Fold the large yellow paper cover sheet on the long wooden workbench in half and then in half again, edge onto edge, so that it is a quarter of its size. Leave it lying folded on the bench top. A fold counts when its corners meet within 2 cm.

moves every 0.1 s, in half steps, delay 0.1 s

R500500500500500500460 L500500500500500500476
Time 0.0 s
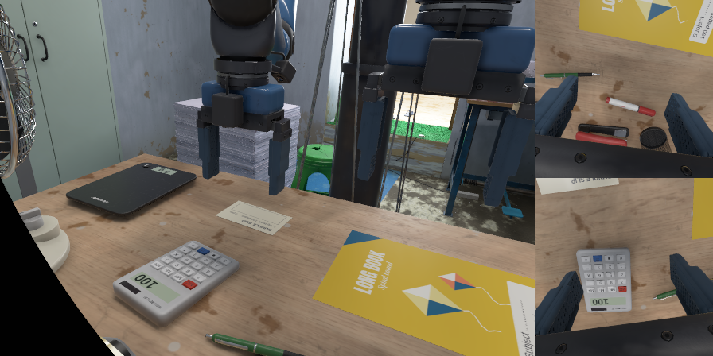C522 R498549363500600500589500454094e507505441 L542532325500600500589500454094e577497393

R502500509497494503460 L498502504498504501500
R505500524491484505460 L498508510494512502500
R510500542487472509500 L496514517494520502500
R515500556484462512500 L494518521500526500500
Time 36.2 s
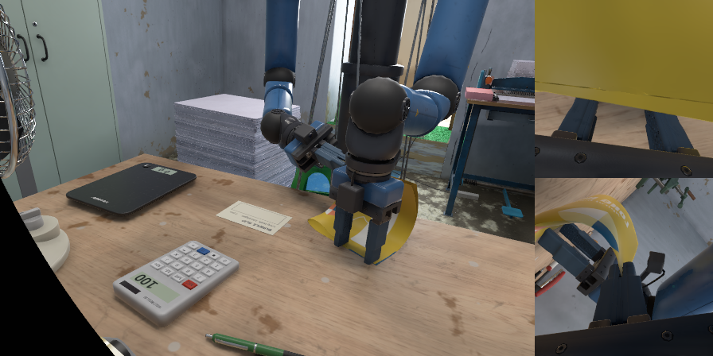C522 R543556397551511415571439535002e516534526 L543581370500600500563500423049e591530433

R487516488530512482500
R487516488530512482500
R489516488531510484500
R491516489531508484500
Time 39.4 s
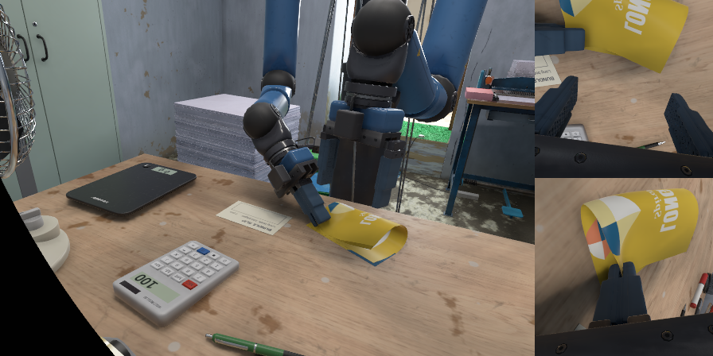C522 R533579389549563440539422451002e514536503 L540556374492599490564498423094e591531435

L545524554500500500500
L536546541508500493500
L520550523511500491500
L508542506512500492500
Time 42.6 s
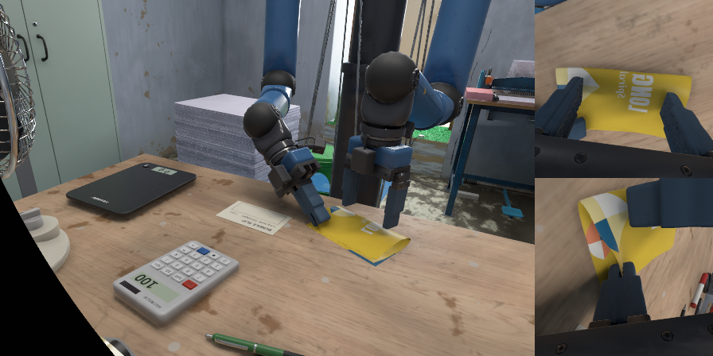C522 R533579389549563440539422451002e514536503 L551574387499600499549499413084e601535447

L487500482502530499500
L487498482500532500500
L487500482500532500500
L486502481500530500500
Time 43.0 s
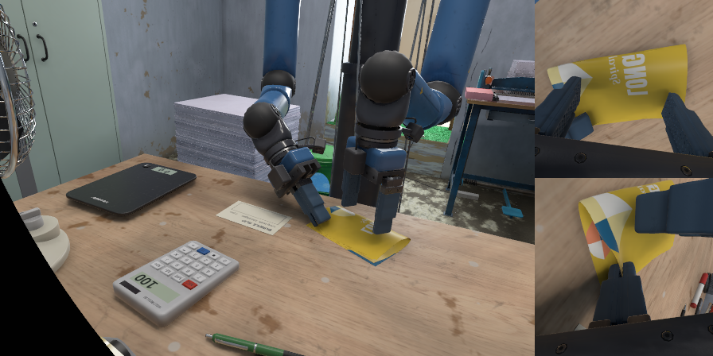C522 R533579389549563440539422451002e514536503 L549573384500600500529500404088e599534444

L487508482502528499500
L491520487502520499500
L495532491500510500500
L499534496
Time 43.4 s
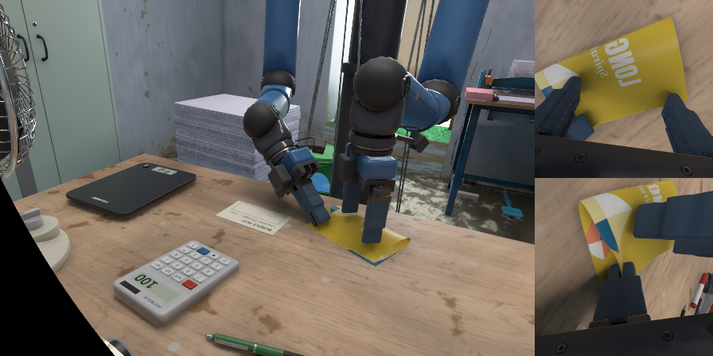C522 R533579389549563440539422451002e514536503 L546577381500600500511500401088e596533441

L500528500
L500522500
L499518498
L500516497499500498500
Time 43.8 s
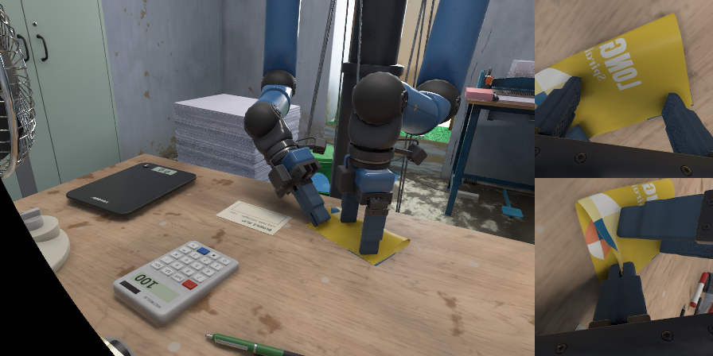C522 R533579389548563439539422451002e514536503 L546580381500600501511501401088e596533441

R500512500501498502513
R500504500500498500500
R500498500499500498500
R500494500
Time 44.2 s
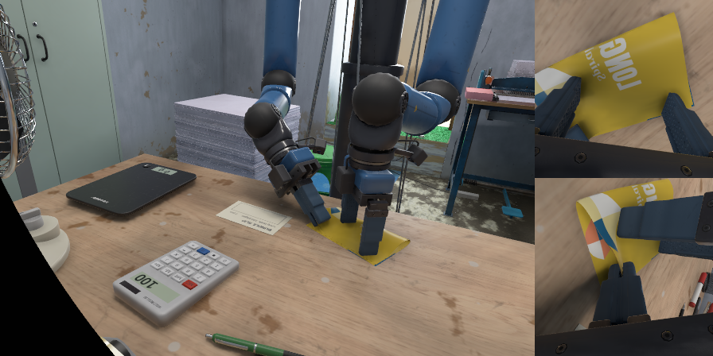C522 R533579389549562439539422451004e514536503 L546581381500600502511502401088e596533441

R495496504
R491498511
R485498519500500500500 L502514499497500500500
R474498531
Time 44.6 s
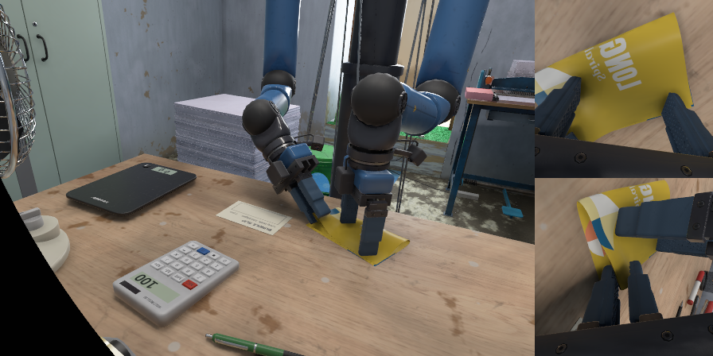C522 R531577391549562438539422452015e515536506 L546581381500600501510501401088e596533441

R463494543
R454484554
R451476556
R468482536
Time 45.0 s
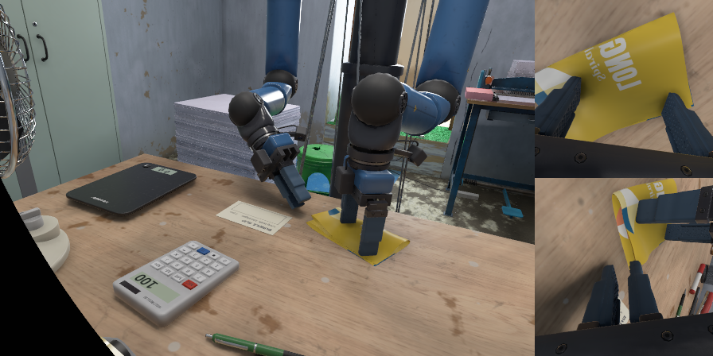C522 R522574401549562438539421452015e516536513 L546581381500600501510501401088e596533441

hold
hold
hold
hold
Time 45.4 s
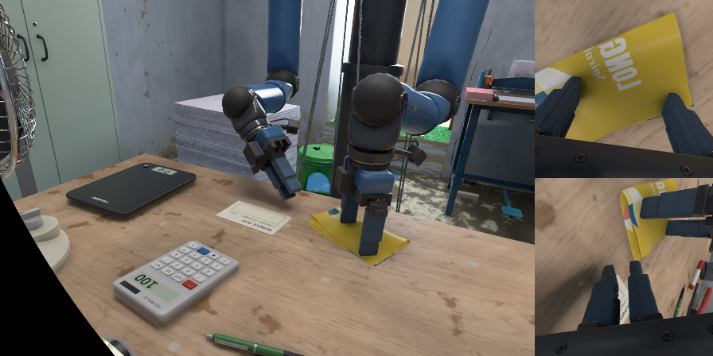C522 R520573405549562438539421452015e518536516 L546581381500600501510501401088e596533441

hold
R497502497
hold
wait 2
R490478501
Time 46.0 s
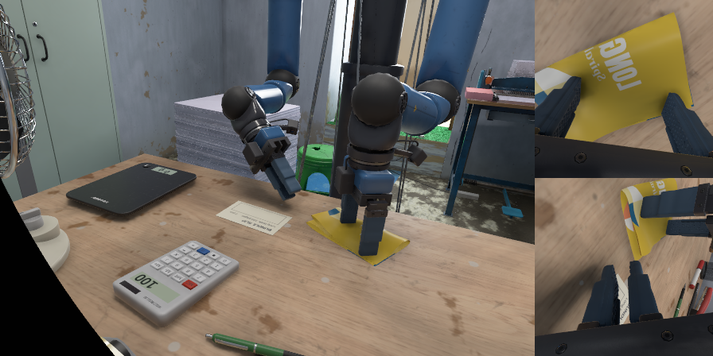C522 R520573404549562438539421452015e518536516 L546581381500600501510501401088e596533441

R477456510
R459444523503502500500
R442442534503504500540 L503514503
R429454543503508500540 L502514517497496500500
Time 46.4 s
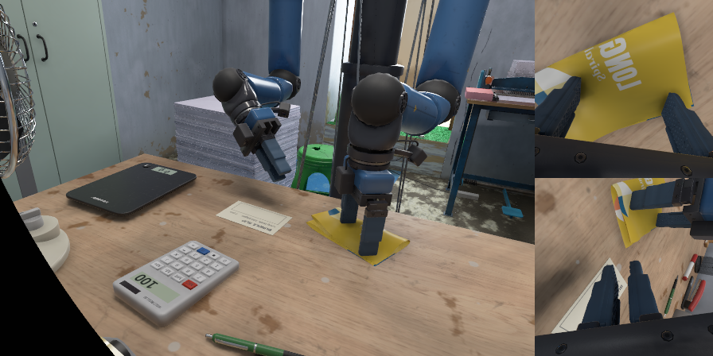C522 R513563408548563438538422451015e518536516 L546581381500600501510501401088e596533441

R420470551504510502540 L500514537497492500500
R417482557505510503540 L495514558499488498500
R417488560505510503540 L487514573499484498500
R416494562505512503540 L474514573497482500500
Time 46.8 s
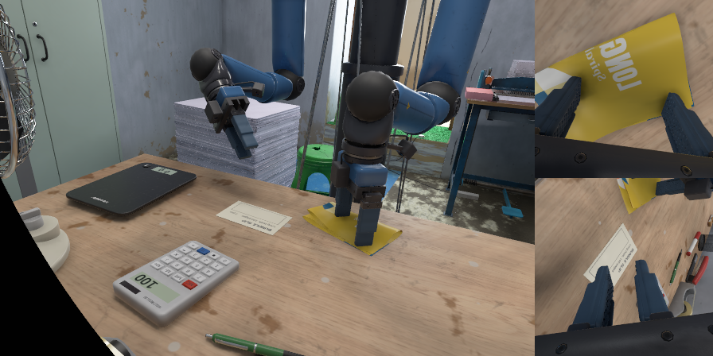C522 R493556422542565437535424445041e522535516 L544581391500600501519501402088e599535447

R416498565507512502540 L461514568497480500500
R419500565508512503539 L452514561499478498500
R420500567508512503500 L447514554499480498500
R423504570508514503500 L440514550497480500500
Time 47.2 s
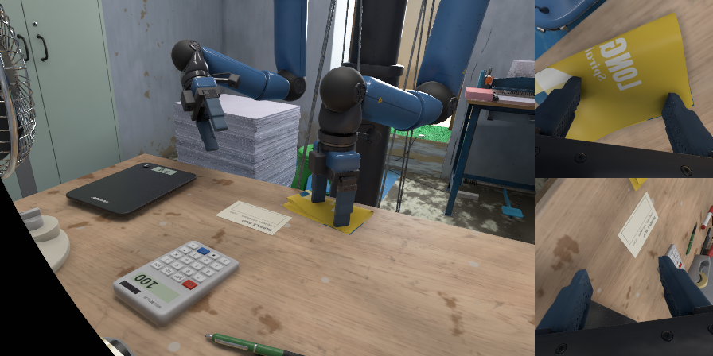C522 R478555435535568436532427439079e523536513 L536581403501600501531501405087e599535450

R427510574508514503500 L439514548497482500500
R432516578508514503500 L436514545497484500500
R436522579508514503500 L435514544497486500500
R439526580508514503500 L435514541497488500500
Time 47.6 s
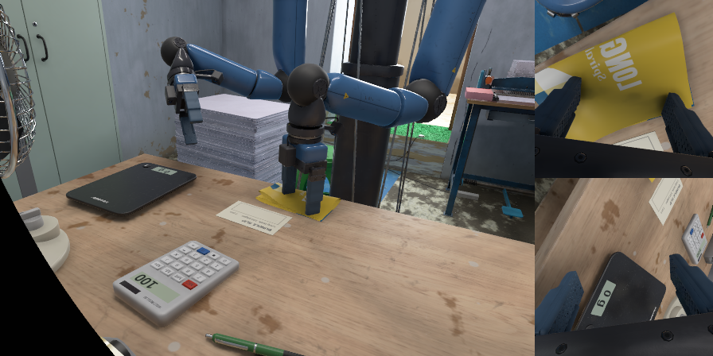C522 R463557452527572436526431433094e521536510 L522581413500600501543501410087e593534449

R442530580508514503500 L435514541497490500500
R445532580508516503500 L434514539
R448532577508516503500 L434514539
R456528562508512503500 L435514541499504498500
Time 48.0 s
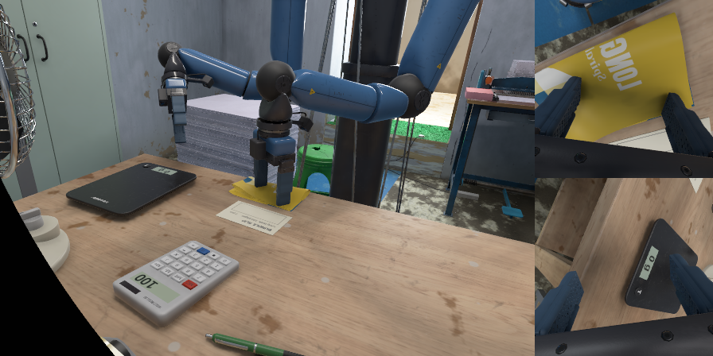C522 R451563470518576438520435427094e518536509 L508581422500600501547501412087e584531448

R469522543505508503500 L436514542499510498500
R484514522 L437514544497518500500
R494506505 L442512543497526500500
R497502500 L448514532497530500500
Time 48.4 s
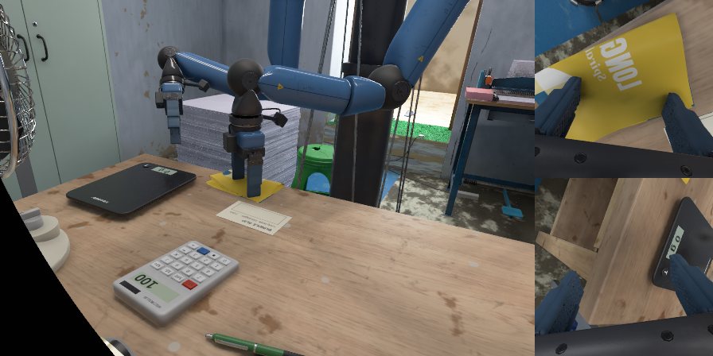C522 R446567478514578439517437424094e516536508 L494581431500600501537501407087e573527449

L457514521497532500500
L468514509497532500500
L476514500497532500500
L483514496497532500500
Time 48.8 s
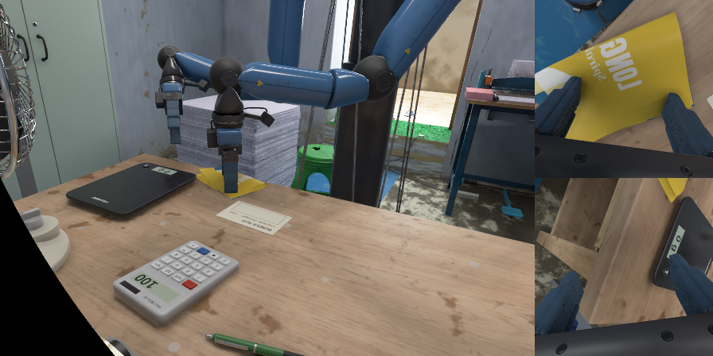C522 R446567478513578439517438424094e516536508 L486581434500600501513501401088e564523449

L489514494497532500500
L490514495497534500500
L492514499497534500500
L493514501497534500500
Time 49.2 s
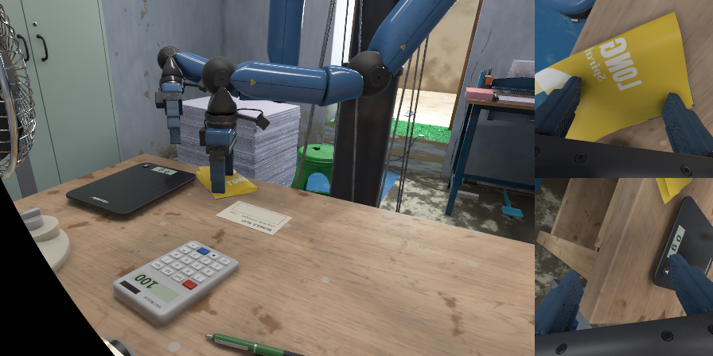C522 R446567478513578439517438424094e516536508 L482581434500600501485501401088e560520449

L494514502497534500500
L497514503497534500500
L497514503497534500500
L498514501497534500500
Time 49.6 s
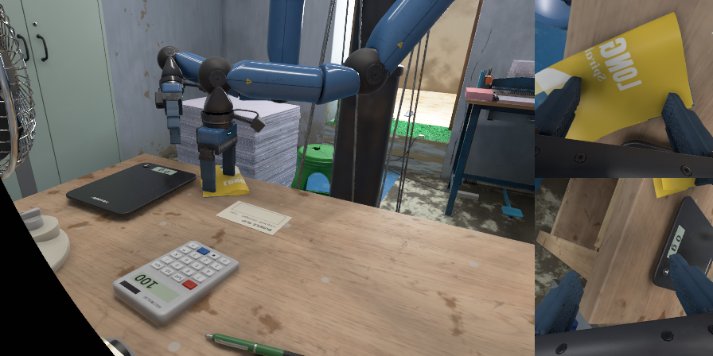C522 R446567478513578439517438424094e516536508 L480581435501600501460501408088e558519449

L498514501497534500500
L501514502497534500500
L503514500497534500500
L504514499498536501500
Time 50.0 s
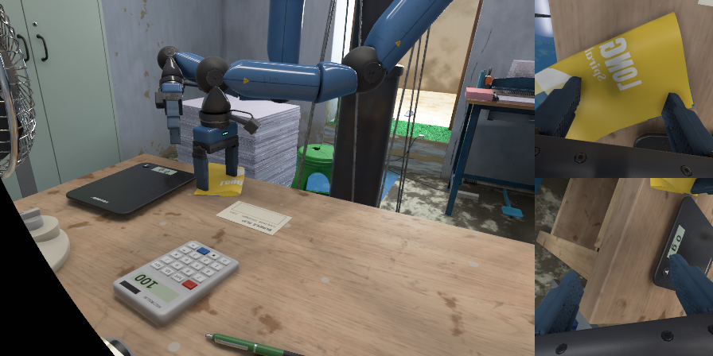C522 R446567478513578439517438424094e516536508 L479581435501600501441501419087e557518449

L505514496498536501500
L506514489496534501500
L506514479496534501500
L501514465498534501500
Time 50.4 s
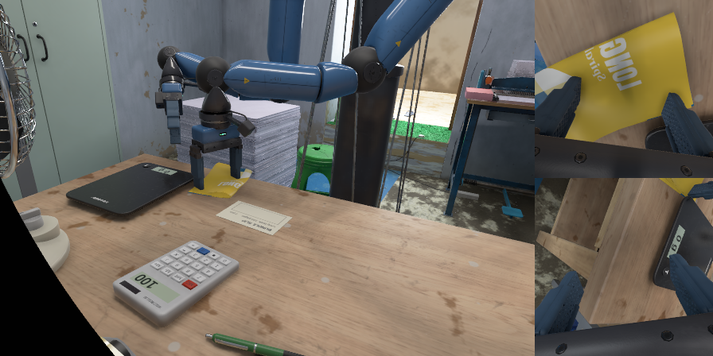C522 R446567478513578439517438424094e516536508 L480581434501600500422501437088e558518449

L496514453498534501500
L492514451498530501500
L492514454497524503500
L494514463497516503500
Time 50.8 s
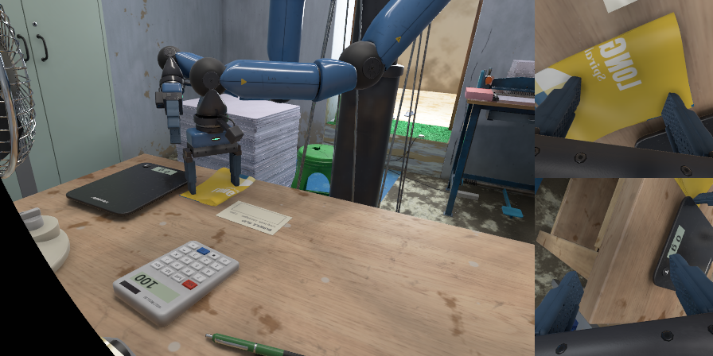C522 R446567478513578439517438424094e516536508 L478581426501600501410501457088e555516445

L495514473498512501500
L498514483
hold
hold
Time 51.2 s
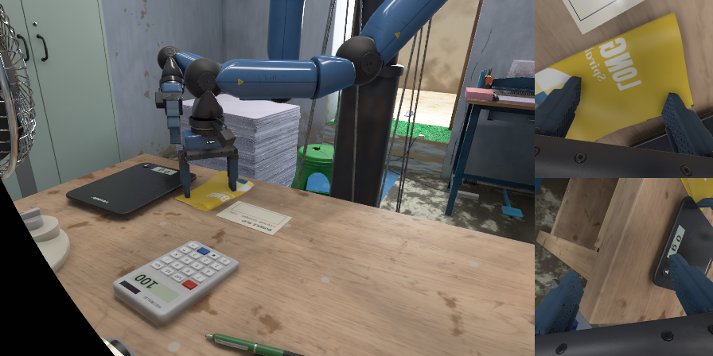C522 R446567478513578439517438424094e516536508 L477581421501600500407501463088e553513442

L502512496497500505500
L500510494497500508490
L493512492497502505500
L487512488498504504490
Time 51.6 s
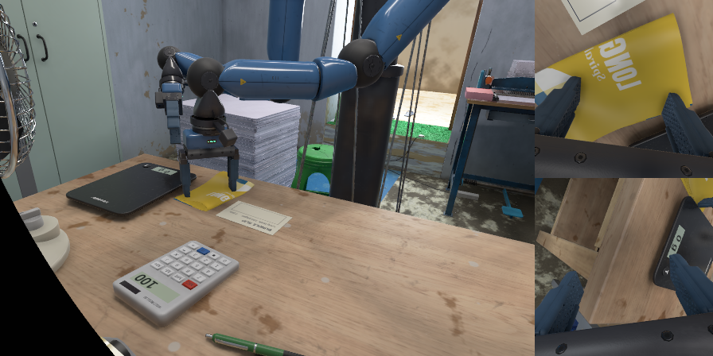C522 R446567478513578439517438424094e516536508 L477580421499600499407499463088e554514443

L484512488498504504500
L485512489498504504500
L488512492498504504490
L488512492498504504490
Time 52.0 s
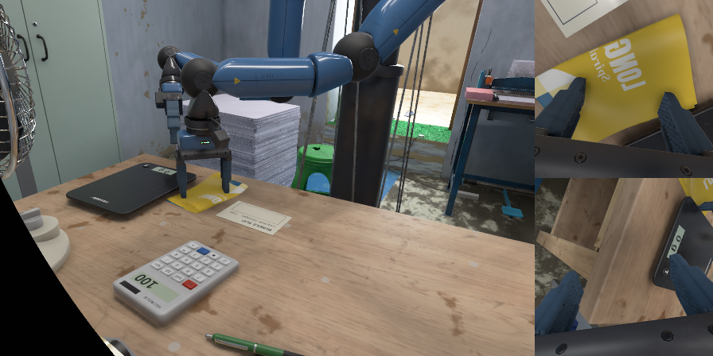C522 R446567478513578439517438424094e516536508 L474580419499600499406499466079e551511442

L488512492498504504490
L486512491
L486512491498504507500
L486512491498504507490
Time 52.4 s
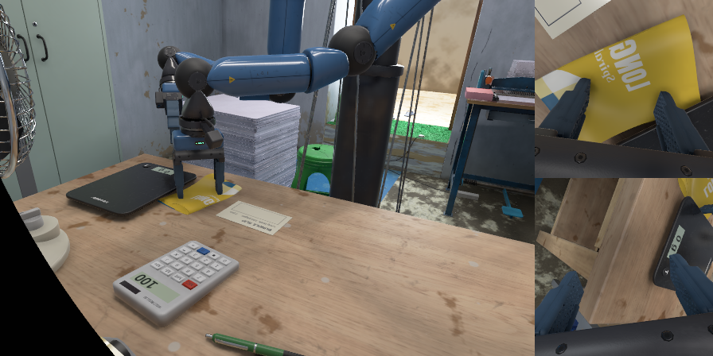C522 R446567478513578439517438424094e516536508 L472580418499600499405499468069e548508441

L486514491500504506490
L486514491500504506490
L485514492498502507490
L486514493497500505490
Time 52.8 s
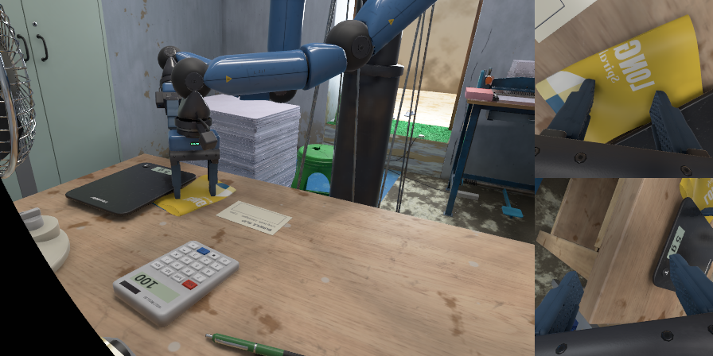C522 R446567478513578439517438424094e516536508 L470580417497600499404497471060e546506439

L486514493498500507490
L486514493498500510490
L486514493498500507490
L488514495498500504490
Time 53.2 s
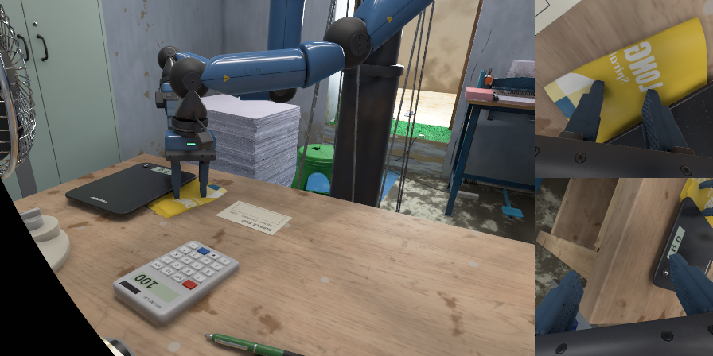C522 R446567478513578439517438424094e516536508 L467580415495600498404494471039e544504439

L492516497498500504490
L496514498498500504490
L496514498500500503490
L497514500500500503490
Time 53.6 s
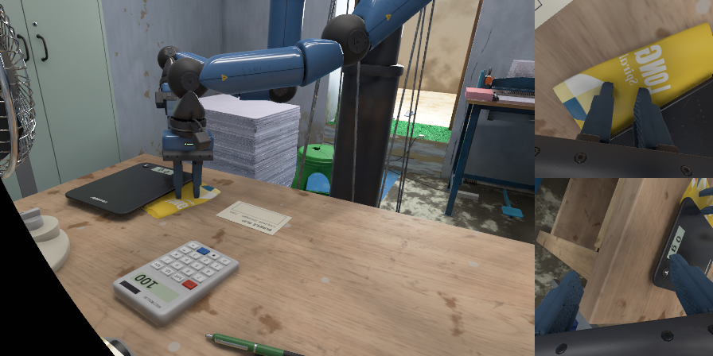C522 R446567478513578439517438424094e516536508 L466580415494600497404494472022e544503439

hold
hold
L499506498
L499496498500500500500
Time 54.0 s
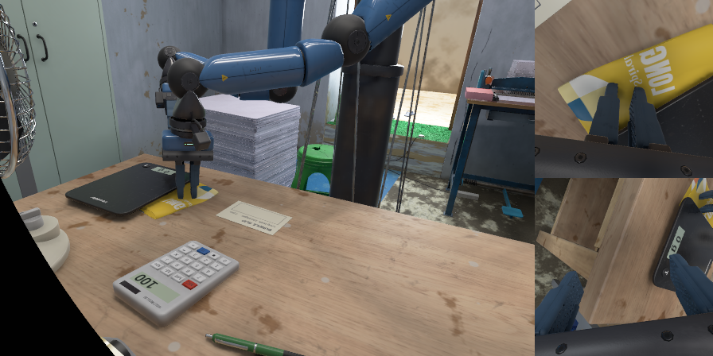C522 R446567478513578439517438424094e516536508 L466580415494600497404493472015e544504439

L499486498499500498500
L499478498
L502472499
L502480499
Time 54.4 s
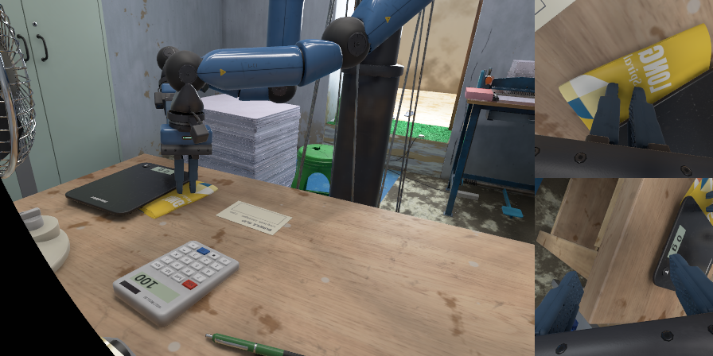C522 R445567478514578439517438424094e516536508 L466576415494600496404494472014e545505439

hold
hold
L500476500
L504452499500498500540
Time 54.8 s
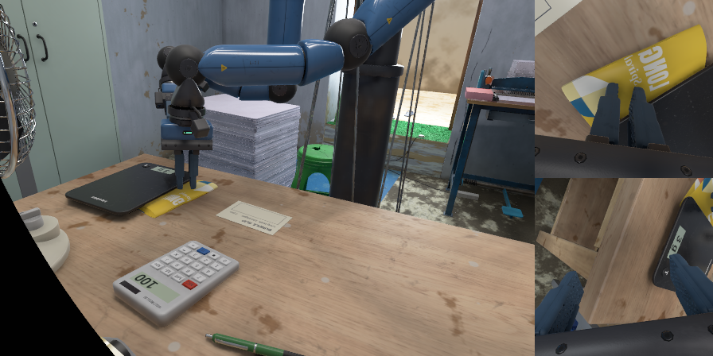C522 R445567478514578439517438424094e516536508 L466573415494600496404494472014e546506439

L528446489500488500540
L557454477502476499540
L574472470502470499540
L580490467502468499540
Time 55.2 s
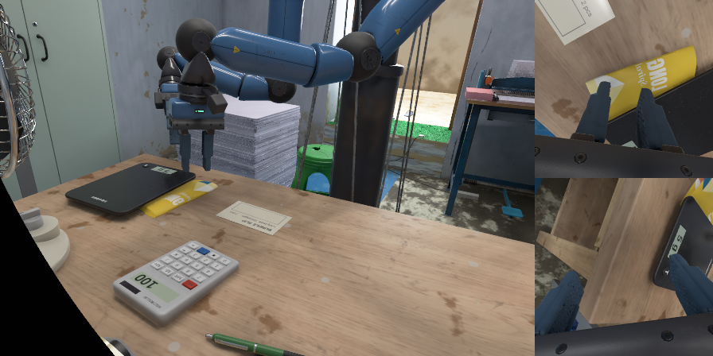C522 R445567478514578439517438424094e516536508 L474563411494600496408493460037e551511439

L582500466503466500540
L580500467503464500535
L580498467502464499500
L582498466500466497500
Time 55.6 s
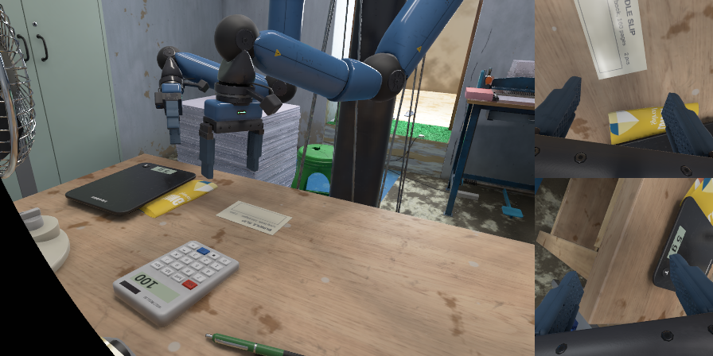C522 R445567478514578439517438424094e516536508 L494562403495600496424494435094e567522438

L582498466502466499500
L580498467500466500500
L580498467500466500500
L576498468502466499500
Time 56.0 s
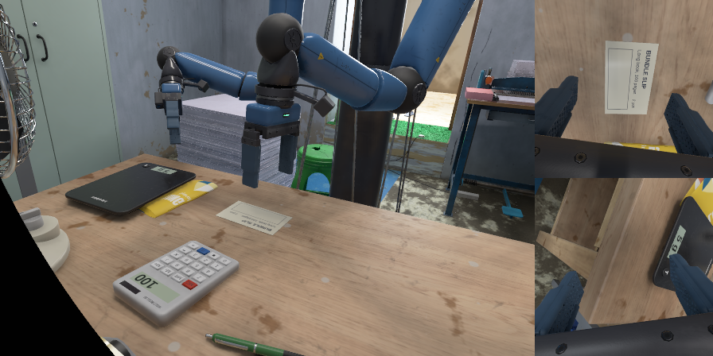C522 R445567478514578439517438424094e516536508 L512562396496600495444494418094e579528439

L561498476502474499500
L541500483502482499500
L521500490
L506500498
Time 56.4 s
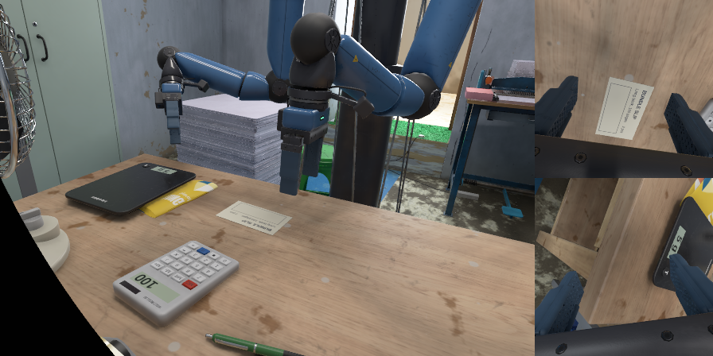C522 R445567478514578439517438424094e516536508 L522561392497600496456495410094e584530439

hold
hold
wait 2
L501498502
hold
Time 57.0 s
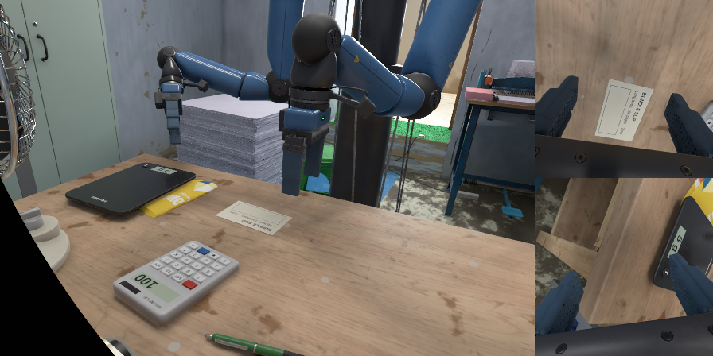C522 R445567478514578439517438424094e516536508 L522561392497600496456495410094e584530439

hold
hold
hold
hold
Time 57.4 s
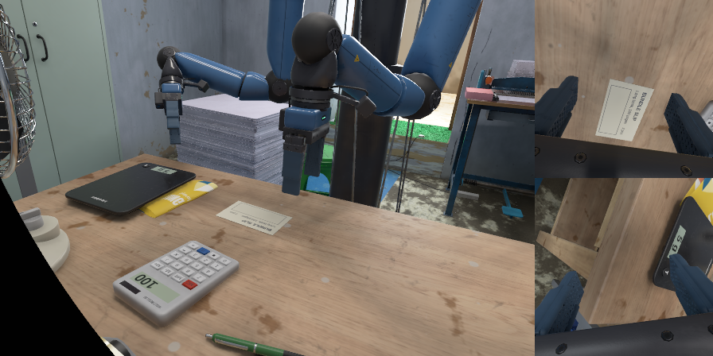C522 R445567478514578439517438424094e516536508 L522561392497600496456495410094e584530439

hold
hold
hold
hold
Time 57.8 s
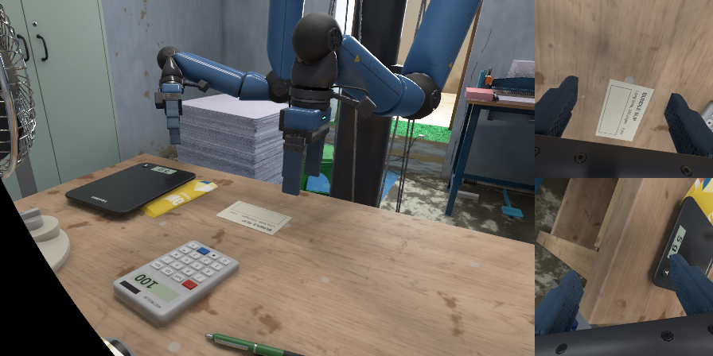C522 R445567478514578439517438424094e516536508 L522561392497600496456495410094e584530439

done
